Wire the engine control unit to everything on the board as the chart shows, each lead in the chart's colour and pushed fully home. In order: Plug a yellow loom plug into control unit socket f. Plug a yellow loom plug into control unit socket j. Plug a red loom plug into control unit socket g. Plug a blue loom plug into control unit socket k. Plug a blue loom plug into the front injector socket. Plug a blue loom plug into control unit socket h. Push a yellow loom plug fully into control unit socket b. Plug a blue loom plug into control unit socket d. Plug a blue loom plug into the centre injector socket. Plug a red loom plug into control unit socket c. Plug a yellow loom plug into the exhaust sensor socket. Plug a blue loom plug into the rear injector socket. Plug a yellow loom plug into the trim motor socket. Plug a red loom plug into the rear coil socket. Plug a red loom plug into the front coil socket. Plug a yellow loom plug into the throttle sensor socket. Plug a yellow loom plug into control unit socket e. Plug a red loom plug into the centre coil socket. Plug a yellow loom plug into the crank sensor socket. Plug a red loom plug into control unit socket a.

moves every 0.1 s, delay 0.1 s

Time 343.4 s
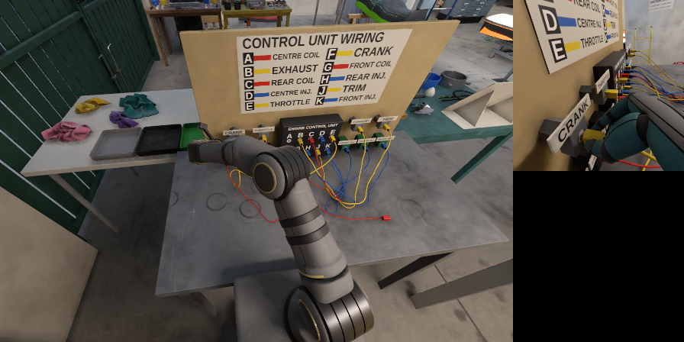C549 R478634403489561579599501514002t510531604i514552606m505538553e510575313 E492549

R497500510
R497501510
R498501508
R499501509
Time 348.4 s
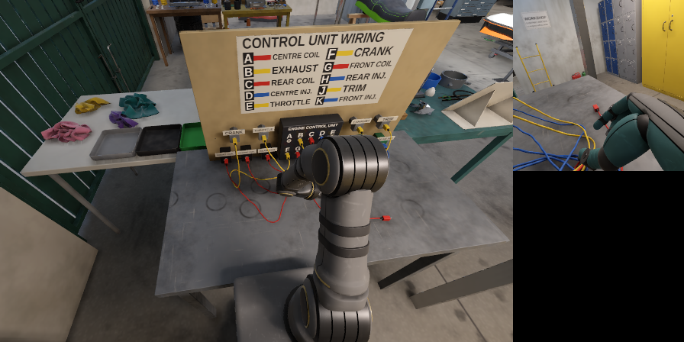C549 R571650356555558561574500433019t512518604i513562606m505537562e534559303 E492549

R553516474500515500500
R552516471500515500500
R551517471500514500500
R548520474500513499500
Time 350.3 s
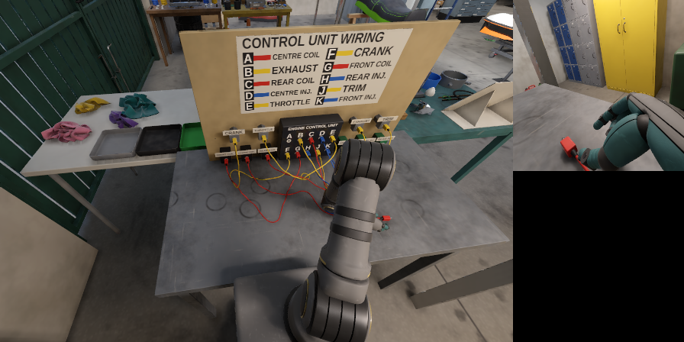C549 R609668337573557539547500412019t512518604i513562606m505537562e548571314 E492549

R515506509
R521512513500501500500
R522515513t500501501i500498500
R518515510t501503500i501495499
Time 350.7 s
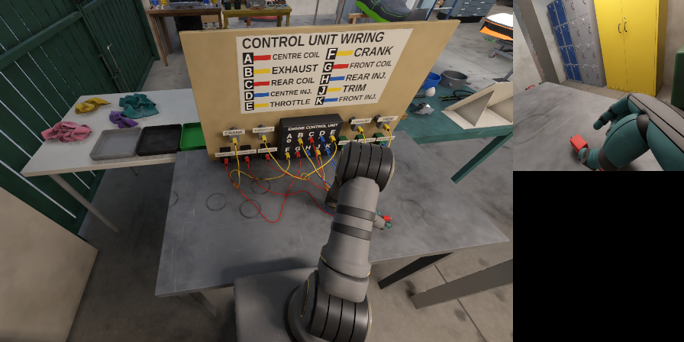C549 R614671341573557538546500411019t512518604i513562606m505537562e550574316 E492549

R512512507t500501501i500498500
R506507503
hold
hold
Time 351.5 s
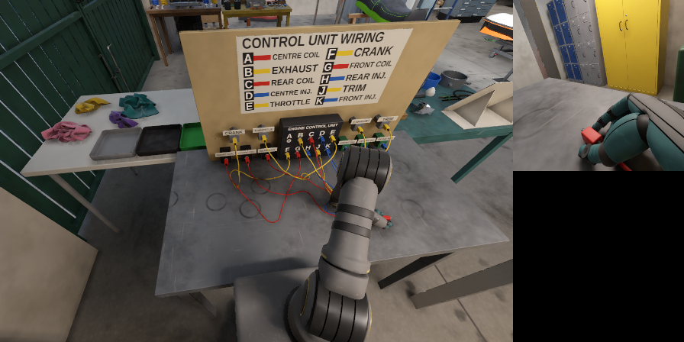C549 R618675343573557538546501411010t514524605i513555606m505537562e553580319 E492549

Rt499507499i500493499
Ri500494500
Rt500505499i501495499
Rt501510497i502491497m500500498
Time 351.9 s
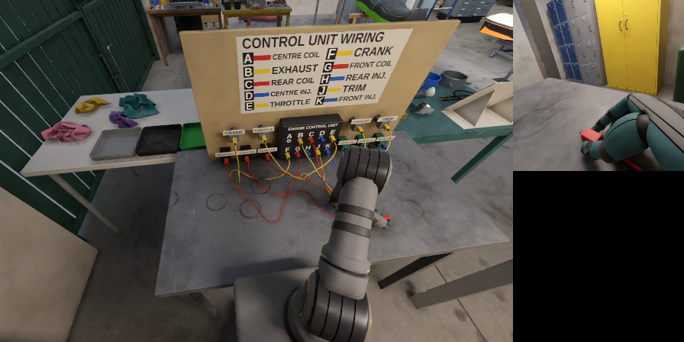C549 R618675343573557538546500411005t513527605i513552606m505537562e553580319 E492549

Rt501514495i502487495m500500497
Rt500509497i501492497
Rt500506498i501494498m500500497
hold
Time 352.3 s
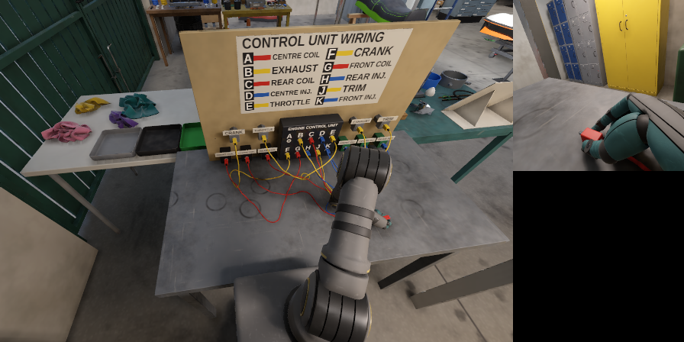C549 R618675343573557538546500411004t513528604i513552605m505537560e553580319 E492549

Rm500500497
hold
R500498501
R500488501m500500498
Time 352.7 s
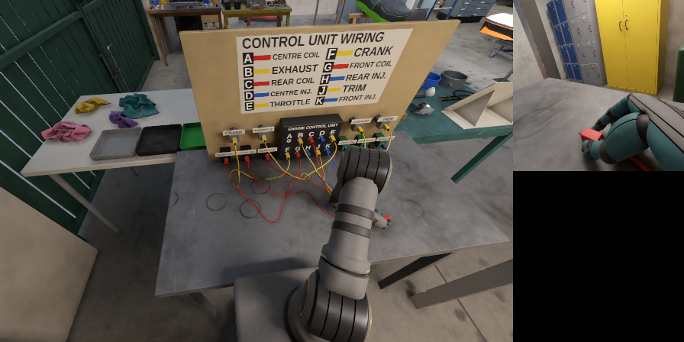C549 R618675343573557538546500411004t513528604i513552605m505537557e553580319 E492549

R499475502
R494458504500497500500
R488447508500495500500t501506498m500501498
R480442512500492500500
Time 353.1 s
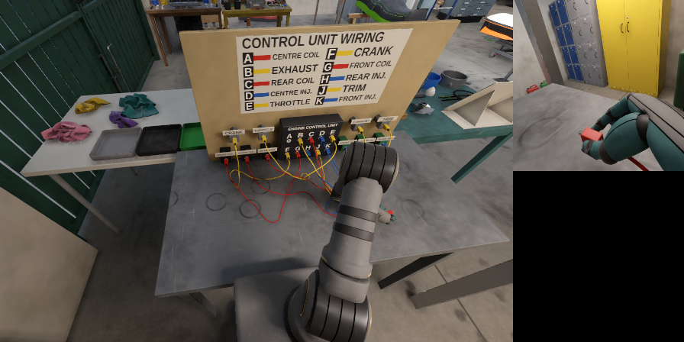C549 R617664344572557540548501412004t513528604i513552605m505537555e551574315 E492549

R475443515500490500500t502508498i501492497
R471446517500488499500t502509497i501490496
R470448518500486499500t502511497i501489496m500500499
R466454522500484500500t502513496i502488496
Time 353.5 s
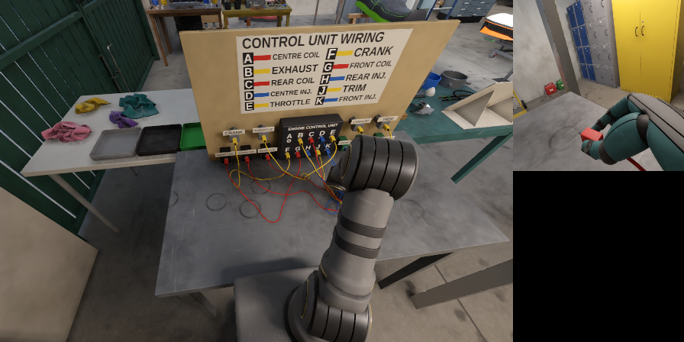C549 R606641350565557550561501421004t514528604i513551605m505538553e543557299 E492549

R461461525500482500500t501514495i502486495
R456473529500481500500t502515495
R452484531500479500500t501509497i501490497
R450494533500478500500t501505498i501494498
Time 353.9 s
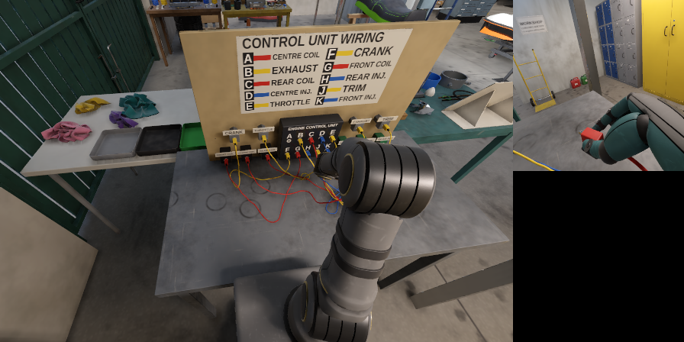C549 R592630359553557563576501435004t514529604i513551605m505538553e539552291 E492549

R450498532500478500500t501505499
R450500532500478500500
R451500532500477500500m500500501
R451501532500477500500
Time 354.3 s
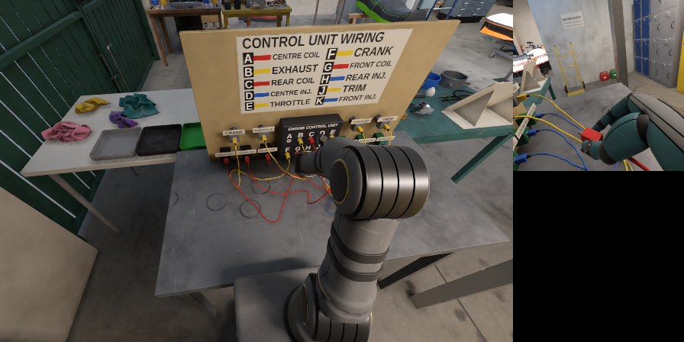C549 R573629371534557575591500458005t514527604i513551605m505538553e535551289 E492549

R451502532500477500500t501507498i501493498
R451504532500478500500t501509497i501492497
R452507533500478500500t501511497i501490497
R453511535500478501500t501512496i502488496m500500499
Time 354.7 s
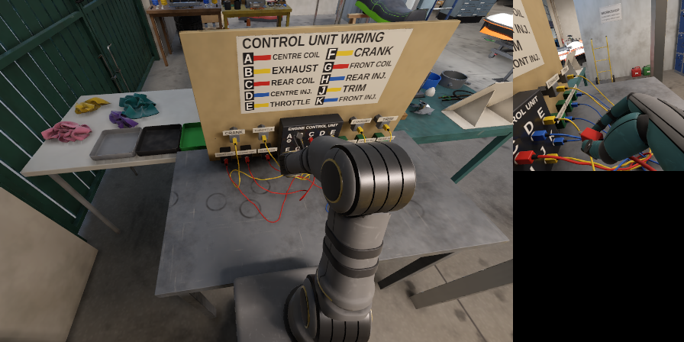C549 R554630383512557581599500486004t514528604i513551605m505538553e533552291 E492549

R455515536500479501500t501513496i502487496e499512523
R462521538500483501500t502514495i503485495
R473524539501488500500
R484524534501493500500t502515495
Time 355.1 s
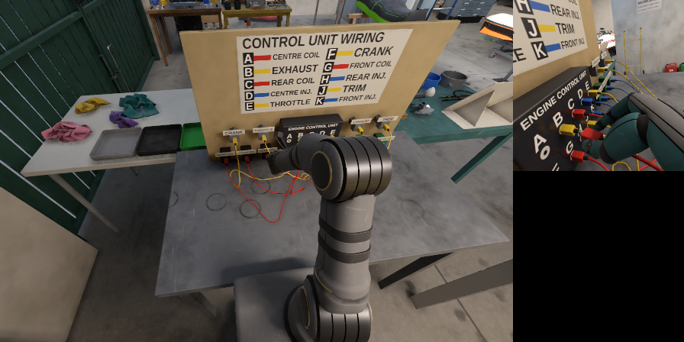C549 R537637397492557582600500510004t514528604i514551605m505538552e532557299 E492549

R492519525i502485494
R498511513
R501504505t502512496i501487495
Rt501507498i500492497
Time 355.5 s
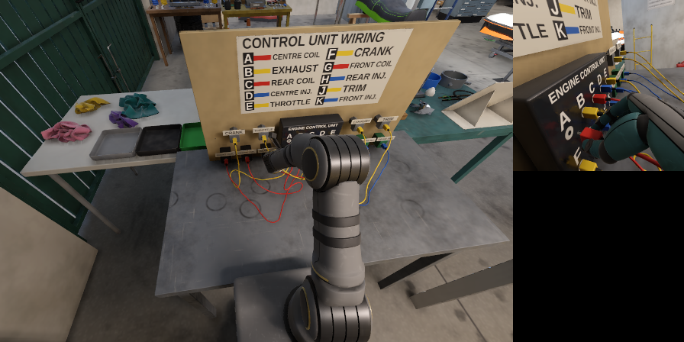C549 R534643405488557582599500514003t514529604i515551605m505538552e531564308 E492549

Rt501505499i499493498
Rm500500501
Rt501506498
Rt501507498i501493498
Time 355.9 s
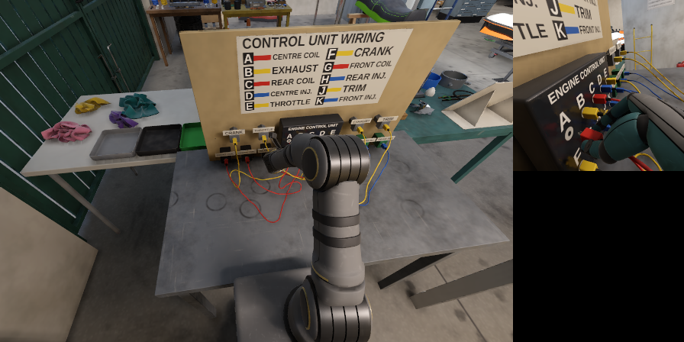C549 R534643405488556582599500514005t514527605i513551605m505538553e531564309 E492549

R501500500
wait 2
R500499504496497500500
R499498509493494499500
R499498510493494499500
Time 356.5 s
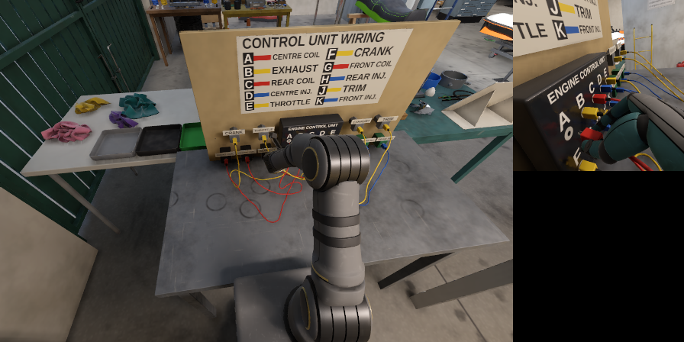C549 R534643406487559580599500516004t514528604i513551605m505538553e532564309 E492549

R499499509
R499500507
R500500506
hold
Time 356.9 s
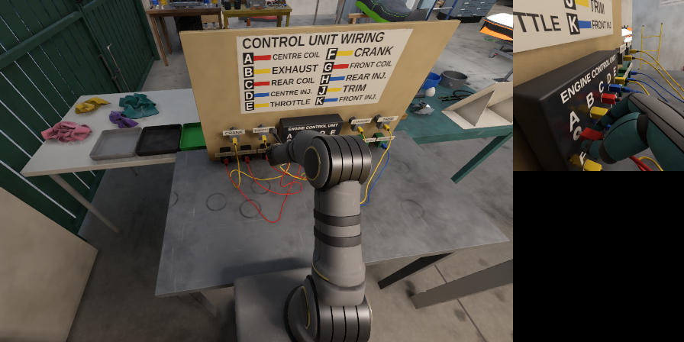C549 R533643409484562576598501520004t514528604i513551605m505538553e532564309 E492549

Rt501507498
Rt501509497i501491497
Rt502511497i502489497
Rt502512496i502488496
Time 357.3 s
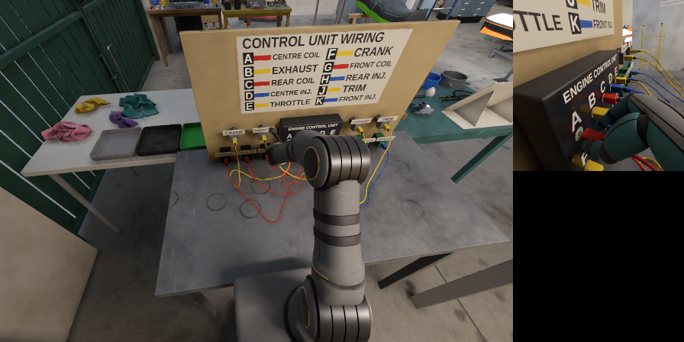C549 R533643409484562576598501520004t513528604i513551605m505538553e532565310 E492549

Rt502514496i502486495m500500499
R500499503t503520492i504480491
R499499504t503522491i504478490
R498499506t503523491
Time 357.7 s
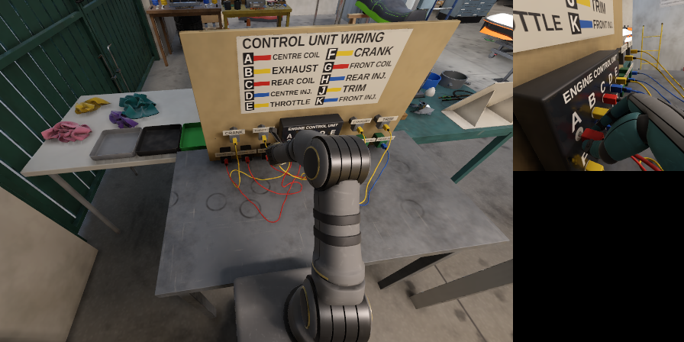C549 R533643410484562576598500520003t513528604i513550605m505538552e532565310 E492549

R497500508i504478490
R497500509
R497500509
R497500509
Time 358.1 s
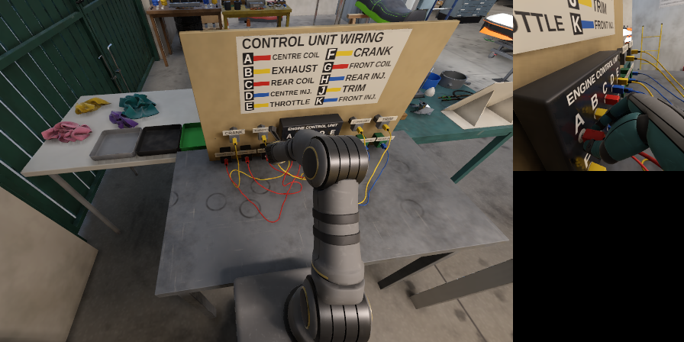C549 R533643411484563576598500520002t511529604i514550605m505538552e532565311 E492549

Rt507522491
R497500507
R498500506
hold
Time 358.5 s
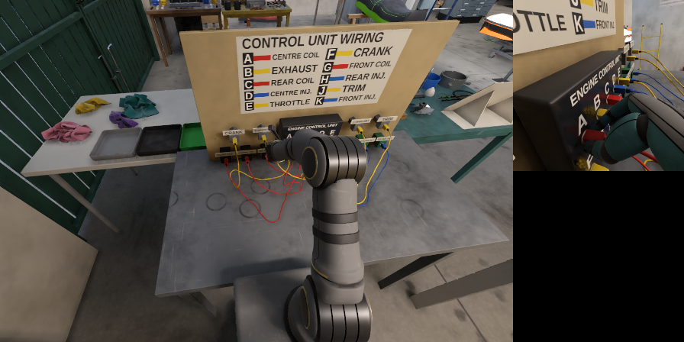C549 R533643412485563576598501519002t510529604i514550605m505538552e532566312 E492549

Rt509522491
hold
hold
R498500502
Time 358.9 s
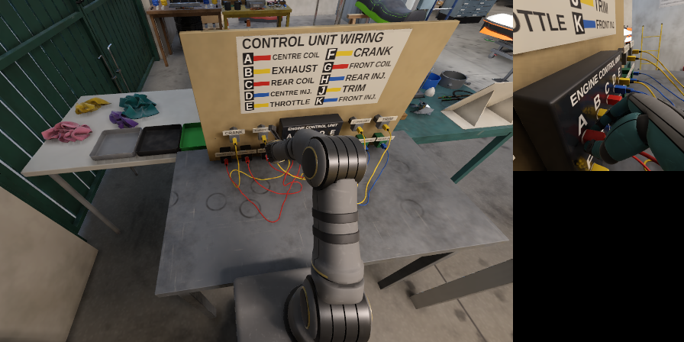C549 R533643412484563576598501519002t511529604i514550605m505538552e532566312 E492549

R498500499t507517494i502483493
R499500499t502506498i500494498
Rt498500500i500501500
Rt498499500i501501500
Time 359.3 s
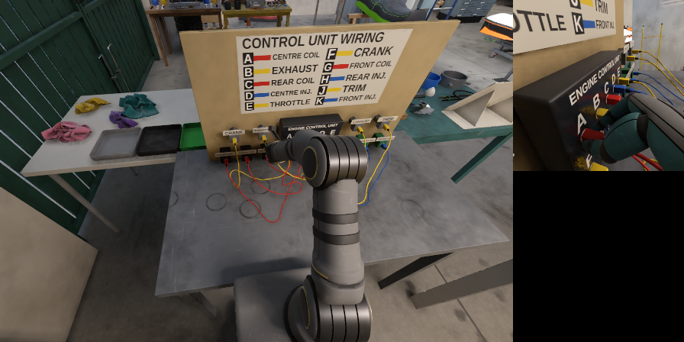C549 R533643411484562577598500520003t513528604i513551605m505538552e532565311 E492549

Rt499498500i501501500
Rt500498500i501501500
Rt500493500i500505500m500500502
Rt501491500i500510500m500499505
Ri499508500m500500506
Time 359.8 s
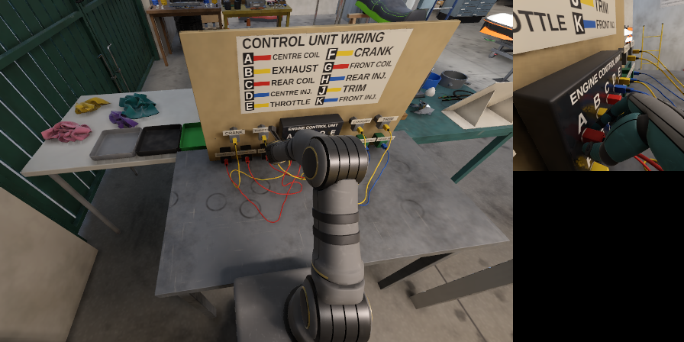C549 R533643411484562577598501520009t511525604i514555605m505538553e532565311 E492549

Ri499504500m500500505
Ri499500500m500500505
Rm500499504
hold
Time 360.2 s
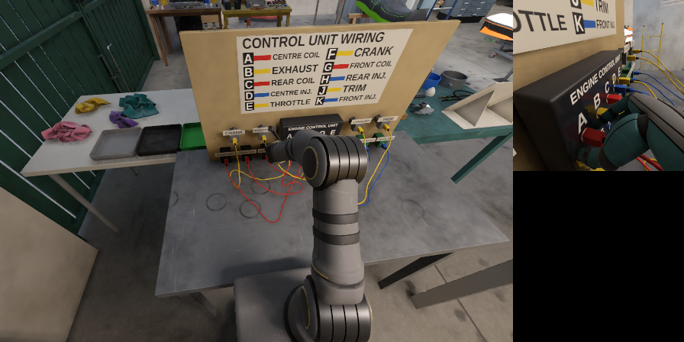C549 R533643411484562577598501520019t512518604i513562605m505537560e532565311 E492549

hold
R501492492501500500500
R502485483
R505477468502500500500
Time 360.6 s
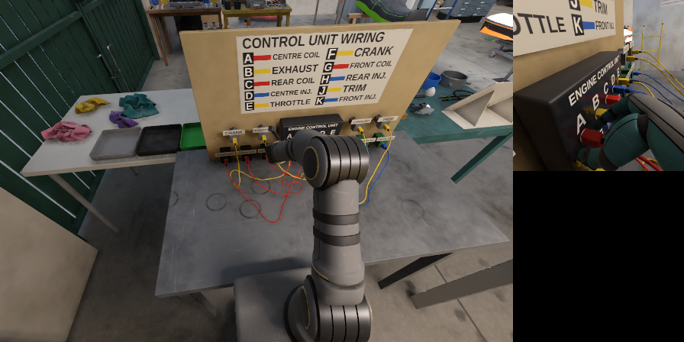C549 R533640408484562577598500520019t512518604i513561605m505536562e532563308 E492549

R507475457502500501500
R509477448502500501500
R509482444502501501500
R509487446502501500500
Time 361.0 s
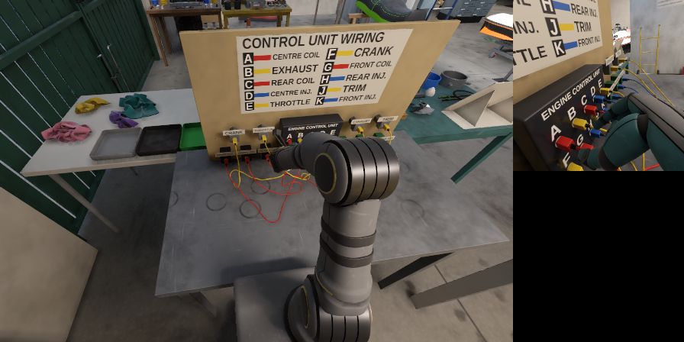C549 R535633394483559579598501520019t512517604i513561605m505536562e533555297 E492549

R508491450502500500500
R506494460502500500500
R504496471
R502498485
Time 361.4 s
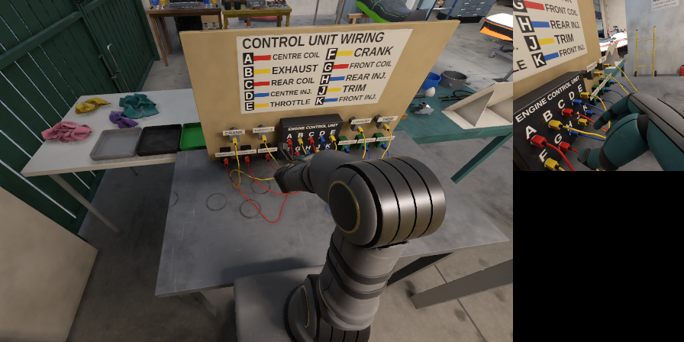C549 R538629377483557581598500520019t512517604i513561605m505536562e533549281 E492549

hold
R501500499500500500500
hold
hold
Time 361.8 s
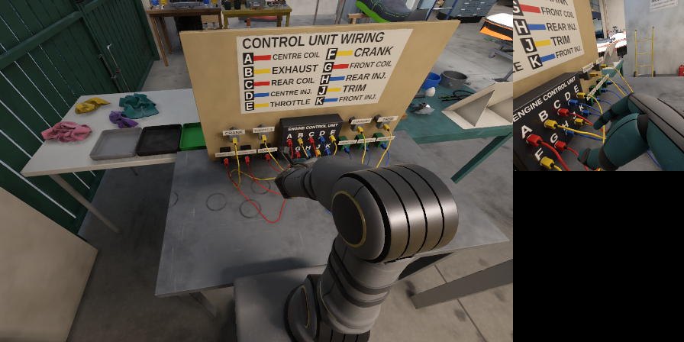C549 R538629374484557581598500520019t512517604i513561605m505536562e532548277 E492549

R500500501
hold
hold
hold
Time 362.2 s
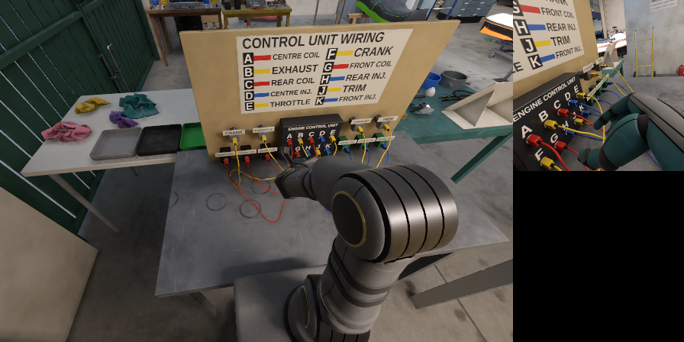C549 R538629374484557581598500520019t512517604i513561605m505536562e532548277 E492549

hold
hold
hold
hold
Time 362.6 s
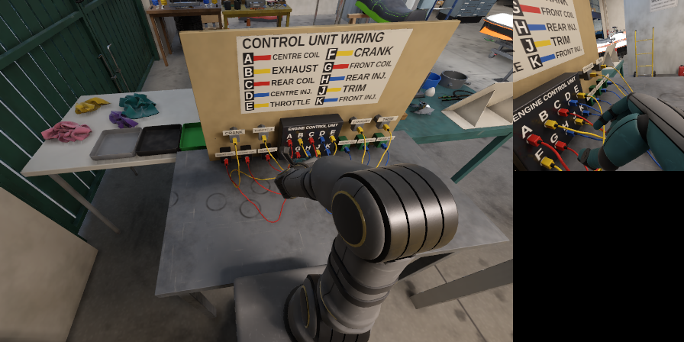C549 R538629374484557581598500520019t512517604i513561605m505536562e532548277 E492549

done
